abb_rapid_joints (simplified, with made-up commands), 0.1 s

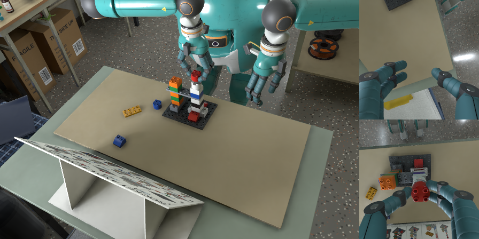R joints 131 41 -70 104 110 -95 10, 396 30 189, -1 1 -100, 10 99 1, 23, tips 0 -20 145, 12 20 146, -12 21 147. L joints 129 87 -78 116 114 -96 29, 435 248 202, 0 0 -100, -87 50 0, 43, tips 0 31 145, 12 -29 147, -12 -29 147. Torso joints 378. Base. Camera 1056 305 784, -59 -31 -75, -38 92 -8
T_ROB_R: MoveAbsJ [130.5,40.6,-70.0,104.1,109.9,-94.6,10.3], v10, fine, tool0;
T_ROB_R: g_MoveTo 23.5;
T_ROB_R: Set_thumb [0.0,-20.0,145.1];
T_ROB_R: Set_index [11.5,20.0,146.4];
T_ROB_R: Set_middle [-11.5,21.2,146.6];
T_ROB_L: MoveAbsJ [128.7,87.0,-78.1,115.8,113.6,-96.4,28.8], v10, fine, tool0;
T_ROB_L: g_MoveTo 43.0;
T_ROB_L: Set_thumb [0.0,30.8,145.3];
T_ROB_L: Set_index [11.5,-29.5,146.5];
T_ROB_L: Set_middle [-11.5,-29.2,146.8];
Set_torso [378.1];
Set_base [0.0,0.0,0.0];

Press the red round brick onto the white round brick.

T_ROB_R: MoveAbsJ [130.1,40.5,-70.2,104.4,109.5,-94.3,10.4], v30, fine, tool0;
T_ROB_R: g_MoveTo 9.0;
T_ROB_R: Set_thumb [0.0,-9.8,142.2];
T_ROB_R: Set_index [11.5,12.7,144.4];
T_ROB_R: Set_middle [-11.5,12.6,144.4];
T_ROB_L: g_MoveTo 43.3;
T_ROB_L: Set_thumb [0.0,31.0,145.3];
T_ROB_L: Set_index [11.5,-29.1,146.4];
T_ROB_L: Set_middle [-11.5,-29.3,146.7];
Set_base [0.2,0.0,0.0];
